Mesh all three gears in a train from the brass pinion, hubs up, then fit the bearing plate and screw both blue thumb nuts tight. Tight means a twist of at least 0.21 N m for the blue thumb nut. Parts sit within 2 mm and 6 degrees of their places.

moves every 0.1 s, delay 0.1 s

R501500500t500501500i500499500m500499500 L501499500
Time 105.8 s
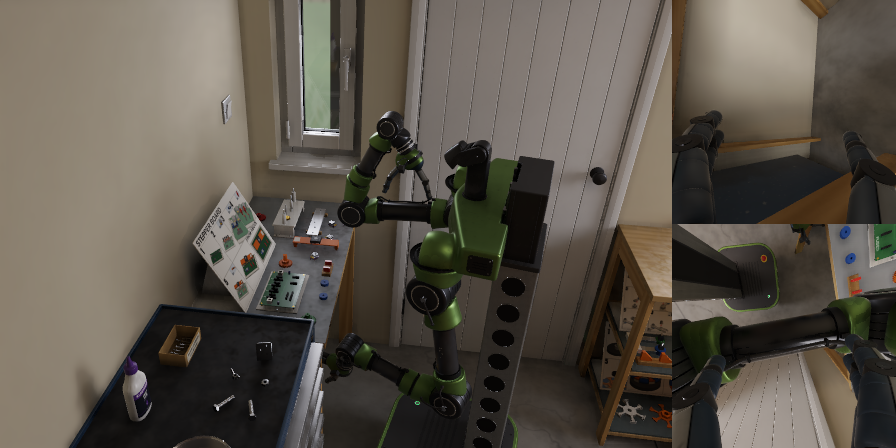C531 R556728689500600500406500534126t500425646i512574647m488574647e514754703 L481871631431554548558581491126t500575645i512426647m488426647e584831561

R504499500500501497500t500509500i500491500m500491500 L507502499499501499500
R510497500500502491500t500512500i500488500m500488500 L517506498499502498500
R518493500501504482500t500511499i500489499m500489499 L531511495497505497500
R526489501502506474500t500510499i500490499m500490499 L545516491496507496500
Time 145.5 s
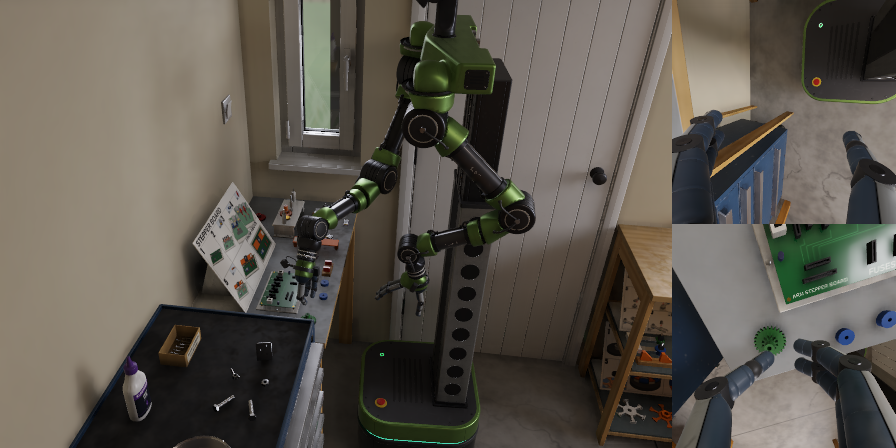C531 R475793628502600507533493594021t500481645i512519647m488519646e534725708 L551812645463592514591539485126t500575645i512426647m488426647e628709624

R501500498
hold
hold
hold
hold
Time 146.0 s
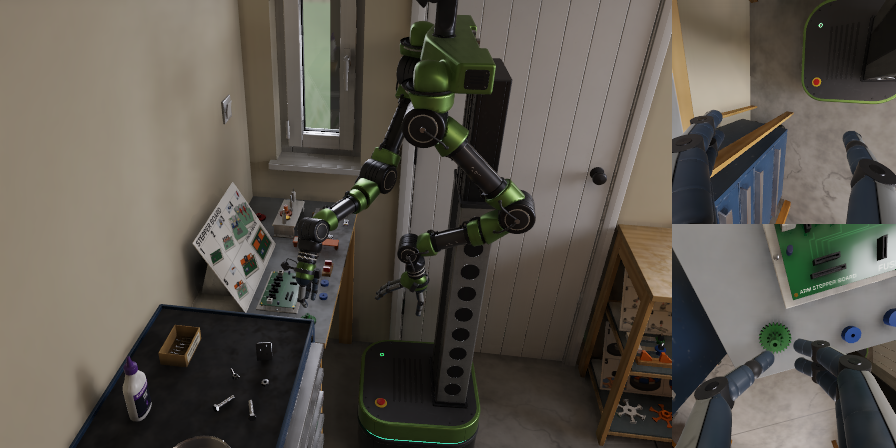C531 R475793627501600506532494595021t500481645i512519647m488519646e533724707 L551812645463592514591539485126t500575645i512426647m488426647e628709624

R501499501
R501499502
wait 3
R500508496
R500516492
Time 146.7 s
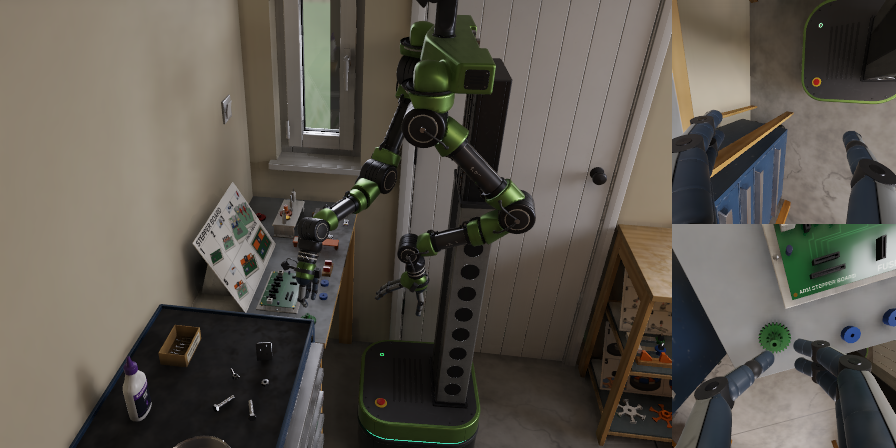C531 R475793627502600506532494595021t500481645i512519647m488519646e533724707 L551812645463592514591539485126t500575645i512426647m488426647e628709624

R500523490
R500525491
R499525495
R499521498
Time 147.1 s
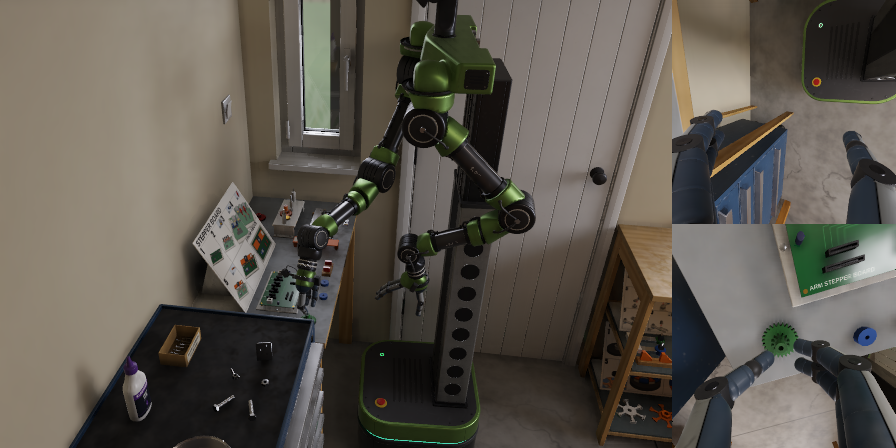C531 R475799624502600506532494595021t500481645i512519647m488519646e531721703 L551812645463592514591539485126t500575645i512426647m488426647e628709624

R499514500
hold
hold
hold
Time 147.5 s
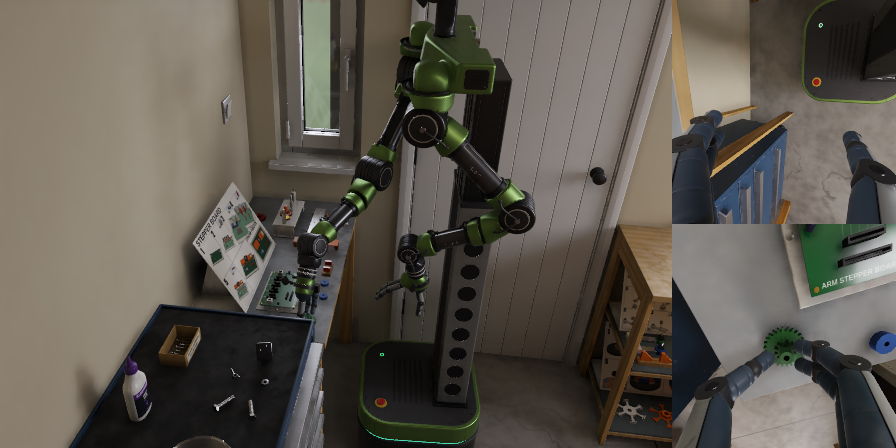C531 R475805623502600506532494595021t500481645i512519647m488519646e529718701 L551812645463592513591539485126t500575645i512426647m488426647e628709624

hold
Rt500504500i500496500m500496500
Rt500505500i500495500
Rt500505500i500495500m500495500
Rt500505500i500495500m500495500
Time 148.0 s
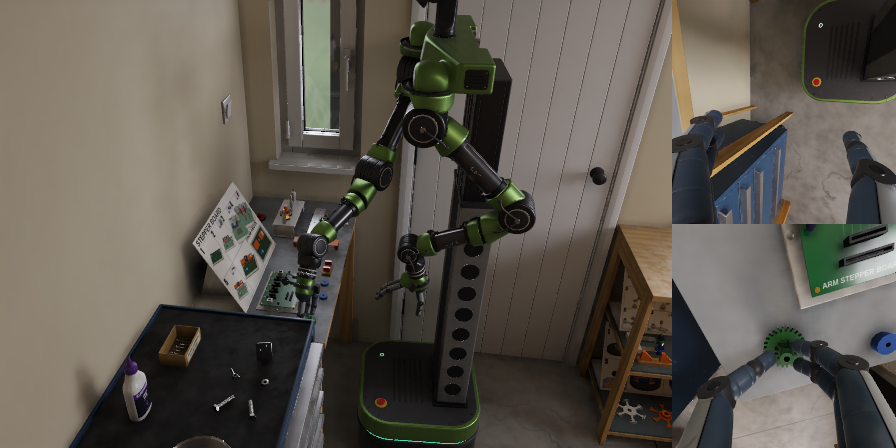C531 R475805623502600506532494595016t500484645i512516647m488516646e529718701 L551812645463592514591539485126t500575645i512426647m488426647e628709624

Rt500505500i500495500m500495500
Rt500505500i500495500m500495500
Rt500501500i500495500m500499500
Rt500501500i500499500m500499500
